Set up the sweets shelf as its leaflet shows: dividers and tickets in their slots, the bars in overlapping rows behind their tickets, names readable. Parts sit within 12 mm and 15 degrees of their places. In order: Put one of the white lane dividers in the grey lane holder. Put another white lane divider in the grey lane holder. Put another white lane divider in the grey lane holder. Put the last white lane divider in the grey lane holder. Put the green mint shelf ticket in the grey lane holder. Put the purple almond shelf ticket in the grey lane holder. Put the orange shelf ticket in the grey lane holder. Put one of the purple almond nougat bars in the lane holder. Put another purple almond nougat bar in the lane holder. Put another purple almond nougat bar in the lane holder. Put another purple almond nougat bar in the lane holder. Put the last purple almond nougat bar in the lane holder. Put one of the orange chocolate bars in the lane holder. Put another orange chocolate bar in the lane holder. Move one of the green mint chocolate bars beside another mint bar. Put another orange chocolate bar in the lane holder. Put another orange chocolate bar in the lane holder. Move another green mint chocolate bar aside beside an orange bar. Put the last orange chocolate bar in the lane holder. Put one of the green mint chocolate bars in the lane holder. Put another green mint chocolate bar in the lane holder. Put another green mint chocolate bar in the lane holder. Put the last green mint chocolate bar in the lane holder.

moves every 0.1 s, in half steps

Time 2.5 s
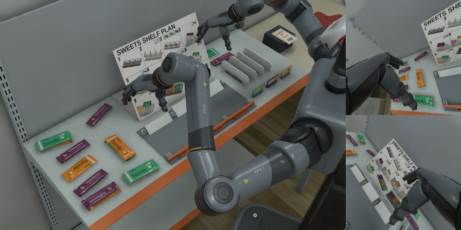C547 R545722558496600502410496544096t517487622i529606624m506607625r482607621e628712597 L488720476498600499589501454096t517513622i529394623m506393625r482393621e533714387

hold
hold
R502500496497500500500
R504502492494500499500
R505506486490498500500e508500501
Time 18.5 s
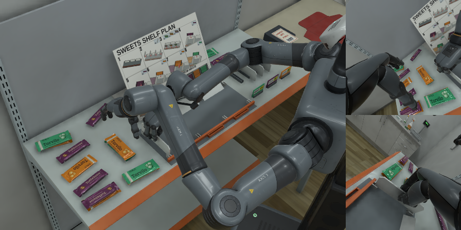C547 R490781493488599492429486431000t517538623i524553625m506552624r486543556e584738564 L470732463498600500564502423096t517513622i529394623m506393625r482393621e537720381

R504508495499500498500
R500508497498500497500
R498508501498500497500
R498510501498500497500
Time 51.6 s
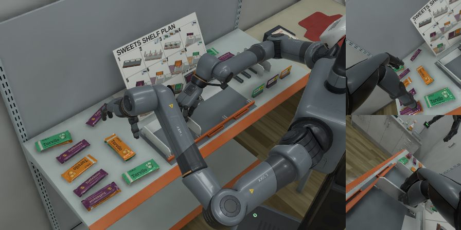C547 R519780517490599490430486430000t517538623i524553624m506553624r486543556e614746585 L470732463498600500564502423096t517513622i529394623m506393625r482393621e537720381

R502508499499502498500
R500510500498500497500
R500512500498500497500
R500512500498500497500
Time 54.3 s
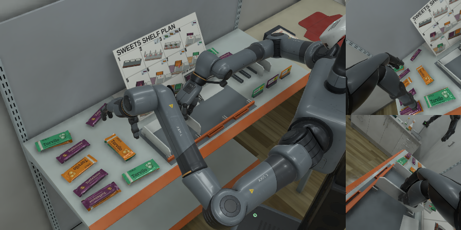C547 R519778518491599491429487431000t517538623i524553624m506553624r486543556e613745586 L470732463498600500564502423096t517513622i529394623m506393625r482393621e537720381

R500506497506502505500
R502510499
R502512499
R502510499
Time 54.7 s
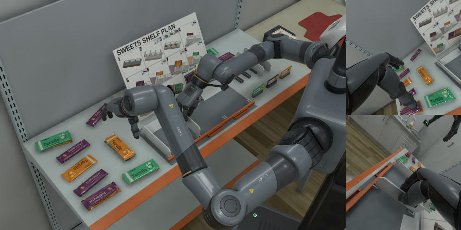C547 R519780517488599493428487432000t517538623i524553624m506553624r486543556e614746585 L470732463498600501564502423096t517513622i529394623m506393625r482393621e537720381

R503506498
hold
hold
Rt505523490i499487494m500489494
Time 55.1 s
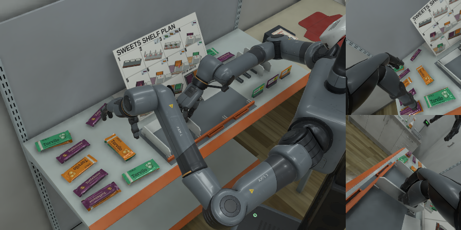C547 R519781517488599493428487432000t517538623i524553624m506553624r486543556e614746585 L470732463498600501564502423096t517513622i529394623m506393625r482393621e537720381

hold
hold
hold
R500502500
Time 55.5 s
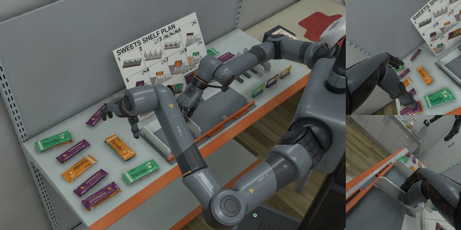C547 R519781517488599493428487432000t517538623i524553624m506553624r486543556e614746585 L470732463498600501564502423096t517513622i529394623m506393625r482393621e537720381

R501504502
R501506502497500500500
R500508500
R498510501498500497500
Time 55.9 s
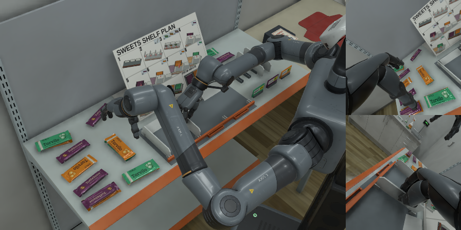C547 R519782517488599492428486432000t517538623i524553624m506553624r486543556e614747585 L470732463498600501564502423096t517513622i529394623m506393625r482393621e537720381

R498512501498500497500
R498510501496500498500
R500508500
R500502500499500498500
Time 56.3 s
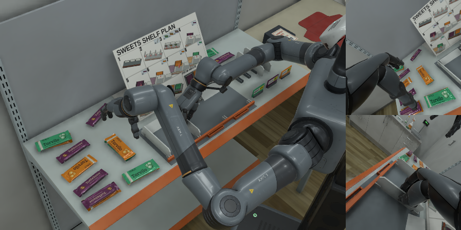C547 R519785517490599490428486432000t517538623i524553624m506553624r486543556e614748585 L470732463498600501564502423096t517513622i529394623m506393625r482393621e537720381

hold
hold
Rt503521491i499488495m500490494
R501498502t501510497i500494498m500495498
Rt500499500i500501500m500501500
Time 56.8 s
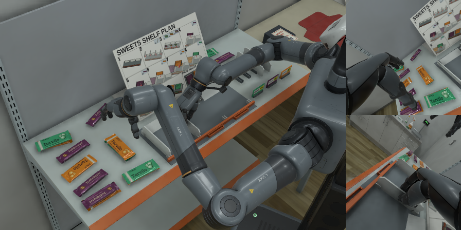C547 R519785517491599490428487432000t517538623i524554624m506553625r486543556e614747585 L470732463498600501564502423096t517513622i529394623m506393625r482393621e537720381

hold
Rt500499500i500502500m500502500
Rt500499500i500502500m500502500
Rt500497500i500504500m500504500
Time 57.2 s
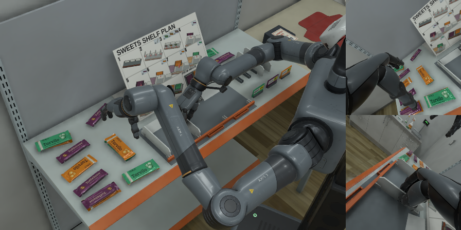C547 R519785517491599490428487432003t517536623i524556625m506555625r486543556e614747585 L470732463498600501564502423096t517513622i529394623m506393625r482393621e537720381

Rt500491500i501509500m500510500r500498504
Rt500493500r500497506
Rr500498507
Rr500499506
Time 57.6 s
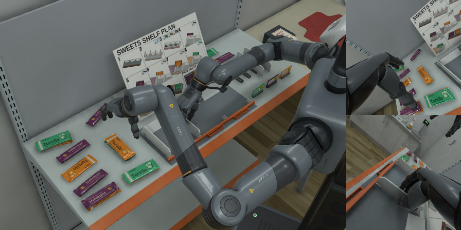C547 R519785517491599490428487432020t517528623i525564625m506565625r487540562e614747585 L470732463498600501564502423096t517513622i529394623m506393625r482393621e537720381

R500496500i500501500r500500504
R501480502r500500503
R501462502
R498450501
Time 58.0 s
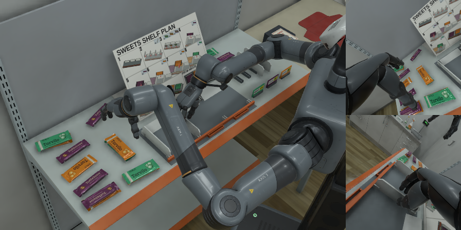C547 R519780518491599490428486432021t517528623i525565625m506565625r487540566e614746585 L470732463498600501564502423096t517513622i529394623m506393625r482393621e537720381

R498446501
R500452500
R502468499
R500484500
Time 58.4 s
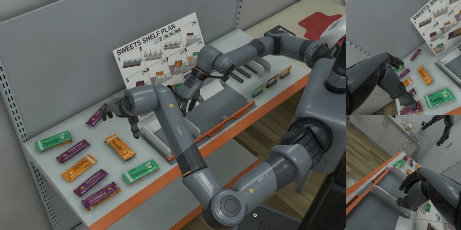C547 R519771518491599490428487432021t517528623i525565625m506565625r487540567e612742586 L470732462498600501564502423096t517513622i529394623m506393625r482393621e537720381

R500496500
R500500500
hold
B499500498
B494500488
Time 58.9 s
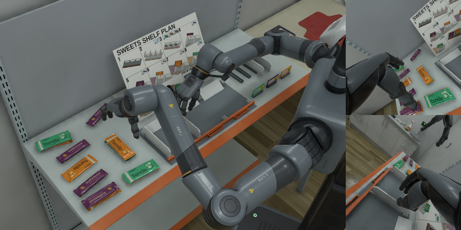C547 R519770518491599490428487432021t517528623i525565625m506565625r487540567e612742586 L470732463498600501564502423096t517513622i529394623m506393625r482393621e538720381

B485500470
R504498502 L504496502 B477501452
R510496503 B473502442
R508496503 L510494505 B473502443
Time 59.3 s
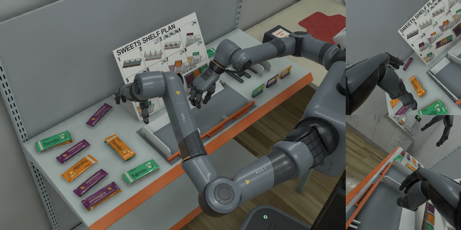C547 R537770529490599491419487443021t517528623i525565625m506565625r487540567e634742584 L481732482498600501552502415096t517513622i529394623m506393625r482393621e535720390

B477501453
L494504497 B484501470
hold
R494502498 L493504496
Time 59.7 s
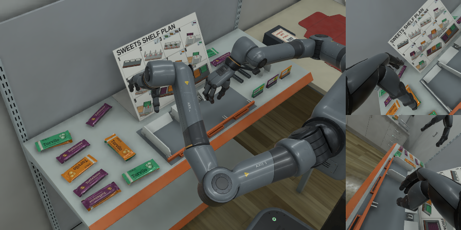C547 R547770534489599492415486450021t517528623i525565625m506565625r487540567e653742581 L487732491498600501546502411096t517513622i529394623m506393625r482393621e534720397

hold
R497502500
hold
L504498498
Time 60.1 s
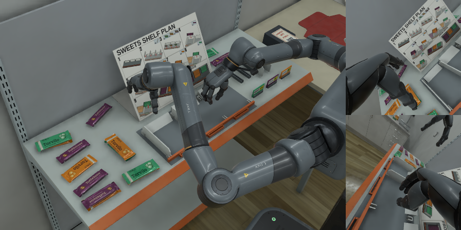C547 R546770534489599492415487449021t517528623i525565625m506565625r487540567e652742581 L487732491498600501546502411096t517513622i529394623m506393625r482393621e534720396

hold
hold
R500500500
hold
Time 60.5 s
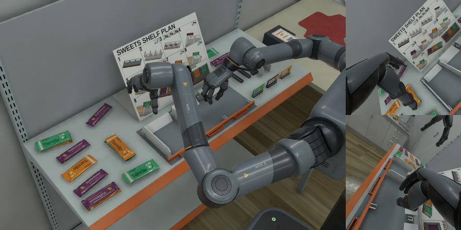C547 R546770534489599492415487449021t517528623i525565625m506565625r487540567e652742581 L487732491498600501546502411096t517513622i529394623m506393625r482393621e534720396

E503499
R500500500 E521493
E550484
E575475
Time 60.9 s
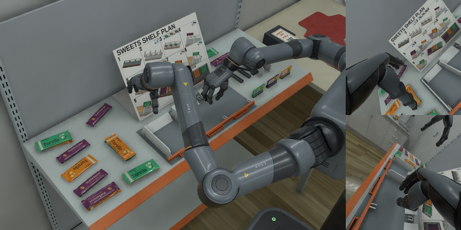C547 R546770534489599492415487449021t517528623i525565625m506565625r487540567e652742581 L487732491498600501546502411096t517513622i529394623m506393625r482393621e534720396

E582473
E566478
hold
hold
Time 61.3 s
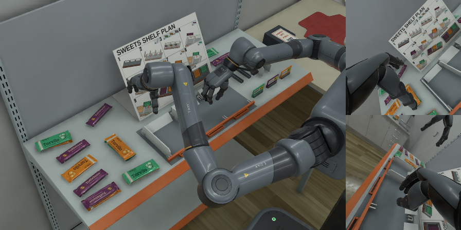C547 R546770534489599492415487449021t517528623i525565625m506565625r487540567e652742581 L487732491498600501546502411096t517513622i529394623m506393625r482393621e534720396

hold
hold
hold
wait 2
R515500522500498500500 L480500487500496500500
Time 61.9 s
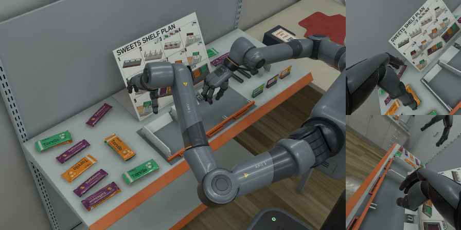C547 R546770534489599492415487449021t517528623i525565625m506565625r487540567e652742581 L487732491498600501546502411096t517513622i529394623m506393625r482393621e534720396

R533500548500496500500 L456498475500490500500
R547502577500494500500 L437496460500484500500
R560504598502492499500 L426494450500480500500
R564506607501492497500 L424496446500480500500
